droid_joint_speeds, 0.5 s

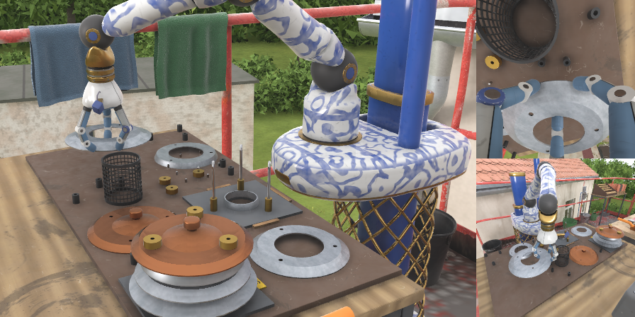R joints -7 46 -36 77 25 66 23, 590 -148 913, -2 -4 -100, 59 -81 2, 57, tips 0 -32 146, 32 15 145, -35 23 147. Torso joints 494. Base. Camera 955 1092 1361, -46 -81 -36, -87 50 0

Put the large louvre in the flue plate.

[-0.59, -0.48, -0.10, 0.63, -0.18, -0.16, 0.22, 0.70, 0.000, 0.000, 0.000, 0.000, 0.000, 0.000, 0.000, 0.000, 0.000, 0.000, 0.000, 0.000, 0.000]
